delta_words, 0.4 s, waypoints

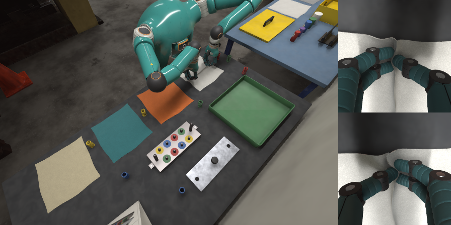R 99 762 717, -2 100 3, -67 -4 74, 0, tips 0 -4 141, 12 7 144, -12 8 144. L 236 763 841, -2 100 3, 68 3 -74, 0, tips 0 5 142, 12 -8 144, -12 -7 143. Base. Camera 777, -5 86 52, 100 5 0

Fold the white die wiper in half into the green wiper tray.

R left 1 up 9 tipnear 1t500519488i500484492m500482491 L up 6 away 2t500480488i500517492m500515492 B500500500
